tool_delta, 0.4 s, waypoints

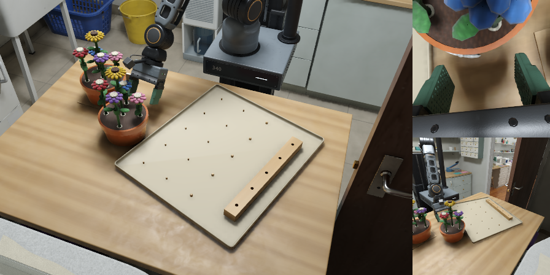R -183 826 991, -28 81 -52, -88 0 48, 76. Base. Camera 898, 1 71 70, 100 -2 0

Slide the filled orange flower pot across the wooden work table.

R497500506500501500500 B500500500
